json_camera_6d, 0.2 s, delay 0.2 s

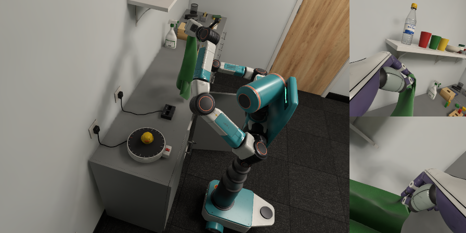R 71 -347 1661, -78 47 -42, -63 -61 48, 0, tips 15 42 123, 23 51 120, 6 49 124, -8 29 64, -17 31 56. L 106 -487 1285, 13 -26 96, 86 52 2, 0, tips 18 -51 121, 22 -61 122, 5 -42 121, -12 -48 119, -28 -50 106. Camera 2086, 9 -67 -74
{"right": {"position": [0.071, -0.347, 1.661], "rotation": [0.033, -0.640, -0.768, -0.631, -0.609, 0.480], "gripper": 0.000, "thumb": [0.015, 0.042, 0.123], "index": [0.023, 0.051, 0.120], "middle": [0.006, 0.049, 0.124], "ring": [-0.008, 0.029, 0.064], "little": [-0.017, 0.031, 0.056]}, "left": {"position": [0.106, -0.487, 1.285], "rotation": [0.501, -0.814, -0.295, 0.855, 0.518, 0.025], "gripper": 0.000, "thumb": [0.018, -0.051, 0.121], "index": [0.022, -0.061, 0.122], "middle": [0.005, -0.042, 0.121], "ring": [-0.012, -0.048, 0.119], "little": [-0.028, -0.050, 0.106]}}

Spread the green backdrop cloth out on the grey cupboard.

{"right": {"position": [0.102, -0.380, 1.684], "rotation": [0.053, -0.647, -0.761, -0.678, -0.583, 0.448], "gripper": 0.000, "thumb": [0.023, 0.087, 0.091], "index": [0.018, 0.031, 0.110], "middle": [0.003, 0.026, 0.108], "ring": [-0.008, 0.029, 0.063], "little": [-0.017, 0.031, 0.058]}, "left": {"position": [0.106, -0.487, 1.284], "rotation": [0.501, -0.813, -0.295, 0.855, 0.518, 0.025], "gripper": 0.000, "thumb": [0.022, -0.088, 0.092], "index": [0.019, -0.032, 0.110], "middle": [0.005, -0.035, 0.116], "ring": [-0.012, -0.048, 0.119], "little": [-0.028, -0.050, 0.106]}}
